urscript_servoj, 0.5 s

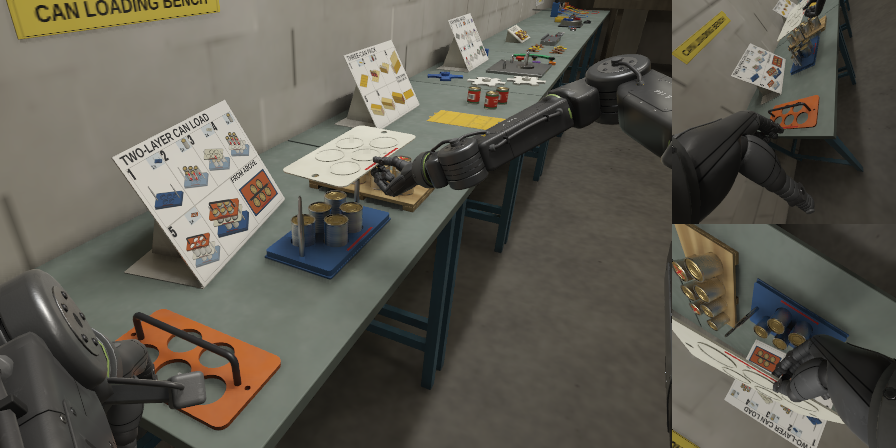R joints 104 65 -123 116 12 -58 -78, 604 -347 224, 94 -25 22, 22 -3 -97, 0, tips 11 34 104, 21 43 105, 6 45 105, -8 36 47, -18 35 43. L joints 106 76 -99 101 111 -61 -26, 502 324 242, 0 0 -100, -67 74 0, 81, tips 13 10 103, 18 -89 104, 3 -90 105, -11 -90 102, -24 -88 86. Torso joints 756. Base. Camera 223 474 587, 44 -76 -49, -87 -50 -1
servoj([1.8138, 1.1366, -2.1467, 2.0278, 0.2150, -1.0196, -1.3530]) # right
rq_move(255) # right
set_thumb([0.011, 0.034, 0.104]) # right
set_index([0.021, 0.043, 0.105]) # right
set_middle([0.006, 0.045, 0.105]) # right
set_ring([-0.008, 0.036, 0.047]) # right
set_little([-0.018, 0.035, 0.043]) # right
servoj([1.8537, 1.3291, -1.7358, 1.7683, 1.9286, -1.0725, -0.4592]) # left
rq_move(0) # left
set_thumb([0.013, 0.010, 0.103]) # left
set_index([0.018, -0.089, 0.104]) # left
set_middle([0.003, -0.090, 0.105]) # left
set_ring([-0.011, -0.090, 0.102]) # left
set_little([-0.024, -0.088, 0.086]) # left
set_torso([0.756])
set_base([0.000, 0.000, 0.0000])

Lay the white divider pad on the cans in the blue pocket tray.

servoj([1.7744, 1.1117, -2.1354, 1.8928, 0.2009, -0.8342, -1.3398]) # right
set_thumb([0.012, 0.064, 0.087]) # right
set_index([0.018, 0.035, 0.101]) # right
set_middle([0.004, 0.030, 0.097]) # right
set_ring([-0.008, 0.036, 0.046]) # right
